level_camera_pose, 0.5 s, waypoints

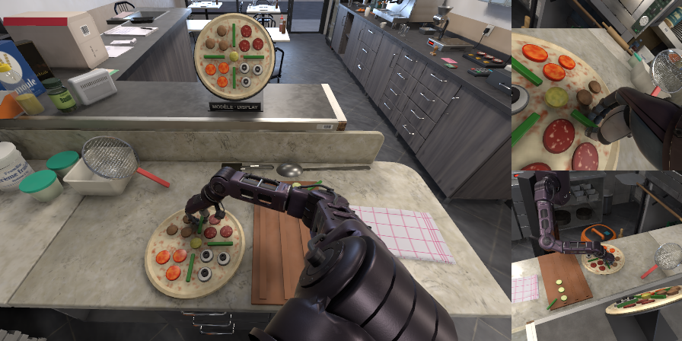R -179 607 387, 0 100 -1, -100 0 3, 11, tips 13 25 105, 20 49 106, 6 50 105, -8 36 47, -18 35 43. Base. Head -48 44. Camera 630, 0 70 71, 100 0 0
R455652347500600499400500503011t500500500i500500500m500500500r500500500l500500500 B500500500 E500500

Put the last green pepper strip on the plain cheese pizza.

R455649347500600500400500504019t500497500i500506500m500506500r500499505l500499505
